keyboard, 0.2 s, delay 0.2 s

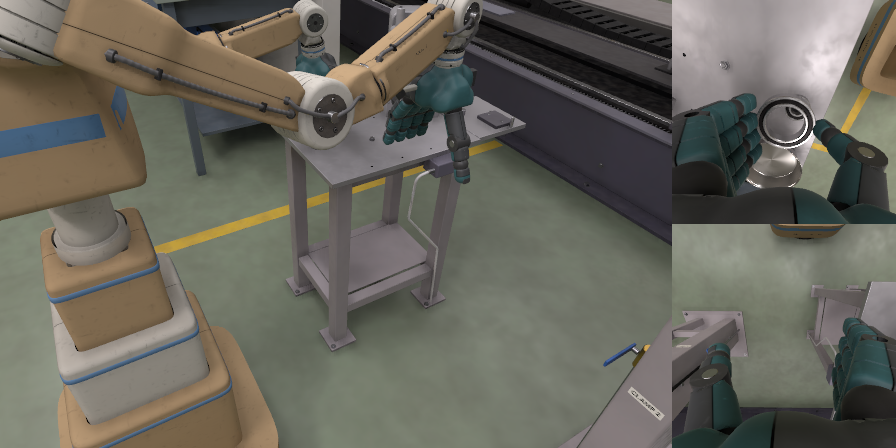R 201 492 846, 0 100 0, -48 0 87, 156, tips 0 -96 181, 43 93 184, 14 93 184, -14 93 184, -43 93 184. L -35 602 1211, 9 99 7, -73 11 -67, 78, tips 0 56 179, 43 -48 183, 14 -48 183, -14 -48 183, -43 -48 183. Camera 1406, 1 63 77, 100 -1 0

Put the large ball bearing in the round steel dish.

L> a17 w42 i1 e4 l2 x15
